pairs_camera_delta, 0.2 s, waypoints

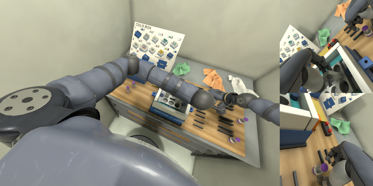R 441 51 672, 0 50 87, -32 -82 47, 28, tips 15 17 125, 15 76 126, 6 44 74, -10 40 66, -22 39 60. L 244 25 572, -17 39 91, -44 79 -42, 6, tips 15 -34 124, 24 -55 125, 6 -56 125, -10 -43 56, -22 -42 51. Base. Camera 684, 0 -50 -87

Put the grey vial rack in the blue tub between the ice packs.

R: position x=+0 y=+0 z=+0 thumb thumb_x=+0 thumb_y=+0 thumb_z=+0 index index_x=+0 index_y=+0 index_z=+0 middle middle_x=+0 middle_y=+0 middle_z=+0 ring ring_x=+0 ring_y=+0 ring_z=+0 little little_x=+0 little_y=+0 little_z=+0 | L: position x=+1 y=+2 z=+3 grip=-6 thumb thumb_x=+2 thumb_y=-21 thumb_z=-8 index index_x=-3 index_y=+10 index_z=-5 middle middle_x=-1 middle_y=+10 middle_z=-5 ring ring_x=+0 ring_y=+1 ring_z=+0 little little_x=+1 little_y=+0 little_z=+0 | base forward=+0 left=+0 turn_left=+0.0
